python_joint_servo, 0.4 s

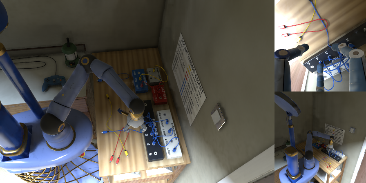R joints -55 63 -90 114 -113 -83 98, 464 -5 947, -1 6 -100, 90 43 2, 66, tips 0 -41 147, 35 20 147, -37 21 147. Torso joints 530. Base. Camera 350 -536 2098, 12 55 -83, 99 -15 4
arm.servo_j([-0.967, 1.103, -1.570, 1.986, -1.976, -1.442, 1.715])
arm.gripper.move(0.066)
arm.move_thumb(0.000, -0.041, 0.147)
arm.move_index(0.035, 0.020, 0.147)
arm.move_middle(-0.037, 0.021, 0.147)
torso.move(0.530)
base.move(0.000, 0.000, 0.000)

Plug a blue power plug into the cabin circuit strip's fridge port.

arm.servo_j([-1.019, 1.258, -1.480, 1.979, -2.166, -1.669, 2.062])
arm.gripper.move(0.065)
arm.move_middle(-0.035, 0.021, 0.147)
torso.move(0.531)
